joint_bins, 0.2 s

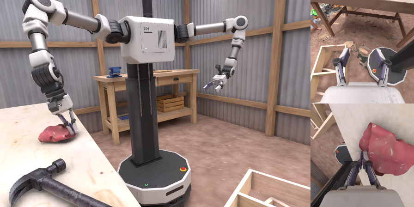R joints 122 66 92 143 31 -12, 403 -550 801, 5 27 -96, -20 -94 -27, 2. L joints 105 51 119 58 -44 -11, 339 253 852, 15 -89 -43, -99 -17 0, 70. Torso joints 702. Camera 1146 -615 1035, -84 49 -22, 51 86 -6

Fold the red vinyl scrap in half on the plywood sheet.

132 122 143 60 121 198 0 128 128 128 128 128 128 186 128
